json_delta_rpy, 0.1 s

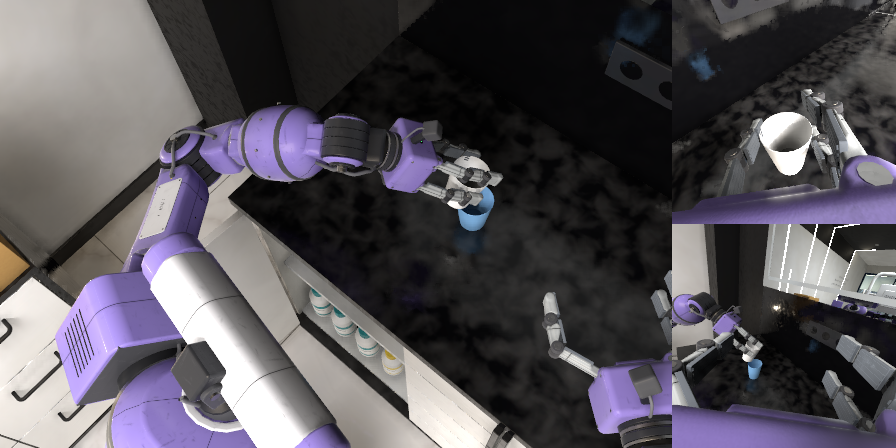R 529 -274 1248, 68 73 -7, 73 -68 -2, 128. L 663 15 1059, 61 -56 -56, -60 -79 13, 61. Camera 134 -310 2070, 27 38 -88, 67 -73 -11

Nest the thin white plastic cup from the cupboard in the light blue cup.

{"left": {"position": {"x": 8.6, "y": -5.1, "z": -2.3}}}
